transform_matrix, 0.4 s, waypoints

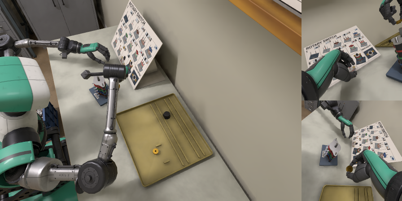R 553 -36 159, 1 1 -100, 34 94 1, 11, tips 15 28 125, 15 63 125, 7 44 66, -10 41 59, -21 41 53. L 569 224 77, 50 -43 -75, -75 22 -63, 20, tips 15 -30 124, 21 -64 125, 4 -65 125, -12 -65 122, -27 -67 109. Base. Camera 432 -577 806, 27 51 -82, 89 -45 2
right matrix: -0.939 0.344 0.006 0.553 0.344 0.939 0.013 -0.036 -0.001 0.014 -1.000 0.159; gripper: 0.011; thumb: 0.015 0.028 0.125; index: 0.015 0.063 0.125; middle: 0.007 0.044 0.066; ring: -0.010 0.041 0.059; little: -0.021 0.041 0.053
left matrix: -0.433 -0.748 0.502 0.569 -0.876 0.217 -0.431 0.224 0.213 -0.627 -0.750 0.077; gripper: 0.020; thumb: 0.015 -0.030 0.124; index: 0.021 -0.064 0.125; middle: 0.004 -0.065 0.125; ring: -0.012 -0.065 0.122; little: -0.027 -0.067 0.109
base: 0.000 0.000 0.000

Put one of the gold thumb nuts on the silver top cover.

right matrix: -0.959 0.282 0.001 0.504 0.282 0.959 0.020 0.071 0.005 0.019 -1.000 0.165; gripper: 0.000; thumb: 0.015 0.035 0.123; index: 0.016 0.057 0.124; ring: -0.010 0.041 0.058; little: -0.021 0.040 0.053
left matrix: -0.433 -0.747 0.503 0.569 -0.876 0.217 -0.431 0.224 0.213 -0.628 -0.749 0.078; thumb: 0.015 -0.029 0.124; middle: 0.004 -0.064 0.125
